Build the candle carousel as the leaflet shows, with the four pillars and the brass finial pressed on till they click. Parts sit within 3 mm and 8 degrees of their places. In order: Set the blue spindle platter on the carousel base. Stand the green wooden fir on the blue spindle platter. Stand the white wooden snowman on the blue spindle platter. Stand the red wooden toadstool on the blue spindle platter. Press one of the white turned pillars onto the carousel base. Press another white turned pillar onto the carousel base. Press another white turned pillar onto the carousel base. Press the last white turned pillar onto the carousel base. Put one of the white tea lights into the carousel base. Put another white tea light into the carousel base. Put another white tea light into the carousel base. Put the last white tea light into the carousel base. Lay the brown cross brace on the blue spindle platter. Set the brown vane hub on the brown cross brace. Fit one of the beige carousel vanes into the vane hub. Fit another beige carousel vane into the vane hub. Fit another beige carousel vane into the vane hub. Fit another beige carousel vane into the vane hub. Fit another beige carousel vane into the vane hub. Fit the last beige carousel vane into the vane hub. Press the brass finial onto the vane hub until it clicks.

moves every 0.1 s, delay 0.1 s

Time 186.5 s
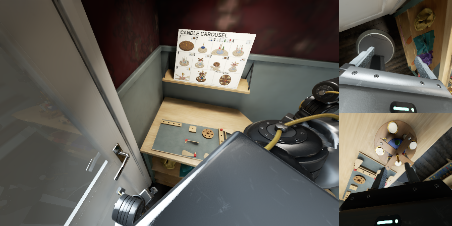C545 R637633334497600494566498425036e639531288 L472674273509597524572477566110e445646189 E462547

R453518526502467501500e496513532
R455519524502468501500e494514535
R455520523502468501500e492515538
R455520523502468501500e490518539
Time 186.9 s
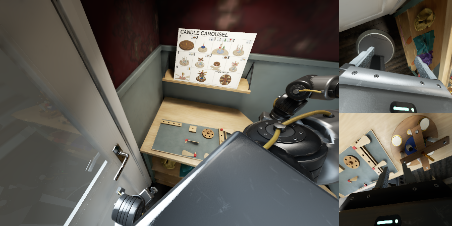C546 R619640344498600496593500462036e636536301 L471673272509597524572477566110e445646189 E462547

R455521523501468501500e489519539
R455520523501468501500
R454520524502468501500
R454519523502468500500
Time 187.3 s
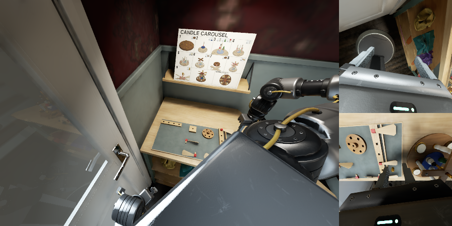C546 R603648352499600497600502501036e632542314 L471673272509597524572477566110e445646189 E462547

R455518523502469500500
R455518524501468500500
R456519525501468500500
R455519525501468500500
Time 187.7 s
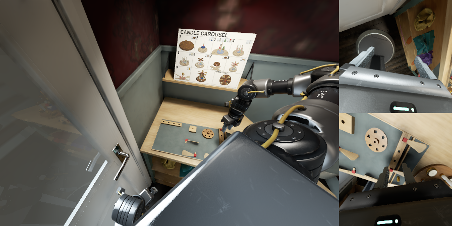C546 R582656363499600498587501550036e619553335 L471673272509597524572477566110e445646189 E462547

R458520522501470500500
R469521515501479500500
R482522507501488500500
R494517502501495500500
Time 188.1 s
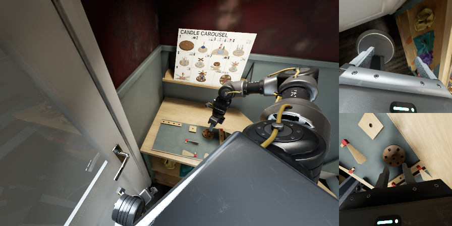C546 R567665370500600499563501577036e609561344 L472673272509597524572477566110e446646188 E462547

R499510501
R501504500
hold
hold
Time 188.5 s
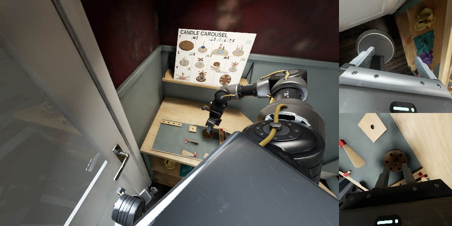C546 R566669371500600500561500579036e607563345 L471673272509597524572477566110e445646189 E462547

hold
hold
R501508500
R501517500
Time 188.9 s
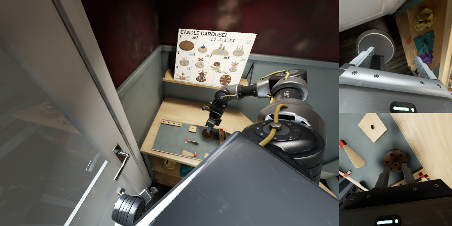C546 R566669371500600500561500579036e607563345 L471673272509597524572477566110e445646189 E462547

R500521499
R500519499
R500513500
R501508500
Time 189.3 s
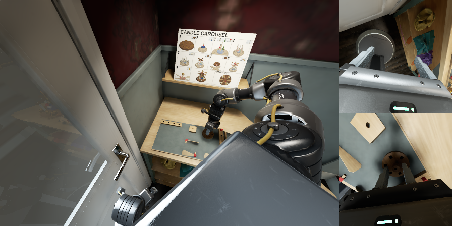C546 R567677371500600499561500579036e605567346 L472673272509597524572477566110e445646188 E462547

R500503500
hold
hold
R500500500500500500464
hold
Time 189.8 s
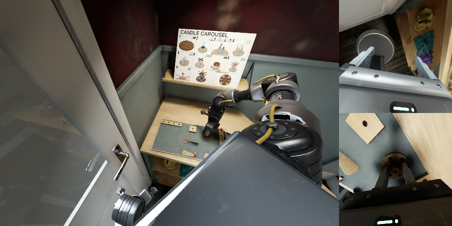C546 R567679371500600500561500579036e605567347 L471673272509597524572477566110e445646189 E462547

hold
hold
hold
hold
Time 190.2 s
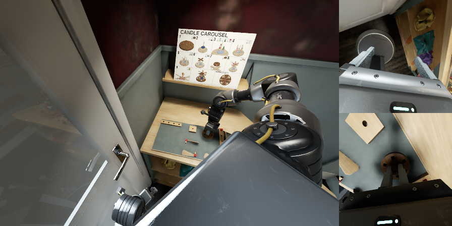C546 R567679371500600500561500579016e605567347 L471673272509597524572477566110e445646189 E462547

R500496500
R500490500
R500482500
R500477500
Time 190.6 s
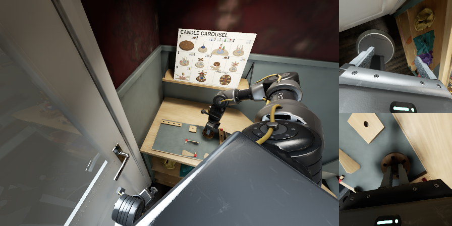C546 R567676371500600500561500579017e605566346 L471673272509597524572477566110e445646188 E462547

R500479499
R499485499
R498492500
hold
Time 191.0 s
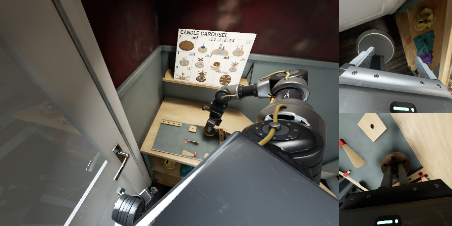C546 R566668371500600500561500579017e608563345 L471673272509597524572477566110e445646189 E462547

hold
hold
hold
R509494495500503500500
R520488489500506500500
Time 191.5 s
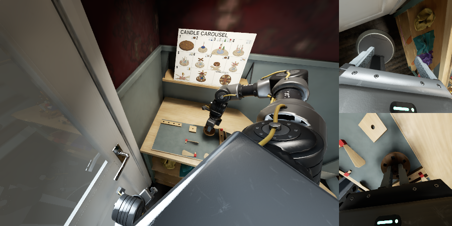C546 R566668371500600500561500579017e608563345 L471673272509597524572477566110e445646189 E462547

R534481483500510500500
R542477478500513500500
R545475476500515500500
R545474476500516500500e531473461
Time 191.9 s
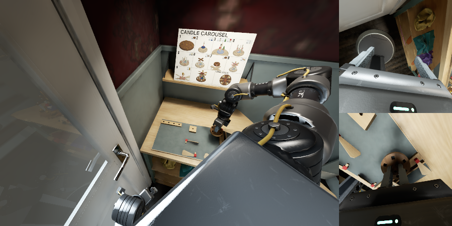C546 R581660364500600500573500569017e621552333 L471673272509597524572477566110e445646189 E462547

R545474476500515500500e529475457
R548474475500515500500e527476453
R549473474499515500500
R549473473499516500500
